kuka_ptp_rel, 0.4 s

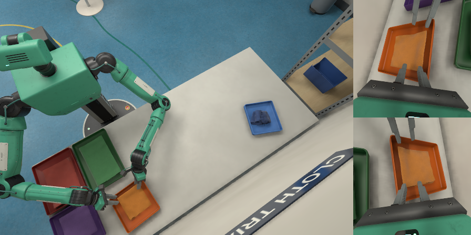R joints 62 37 -72 94 -115 53 133, 694 -92 848, 41 47 -78, 87 6 50, 30. L joints 47 27 -51 96 48 -65 -43, 687 54 848, 47 -46 -75, -87 -7 -49, 30. Torso joints 596. Base. Camera 834 250 2015, -31 17 -94, 53 85 -1

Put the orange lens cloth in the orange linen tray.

R: PTP_REL {A1 3.80, A2 -0.72, A3 1.85, A4 -3.12, A5 10.36, A6 8.48, A7 -2.30}
L: PTP_REL {A1 3.65, A2 0.02, A3 1.69, A4 -1.21, A5 7.94, A6 -7.23, A7 0.23}
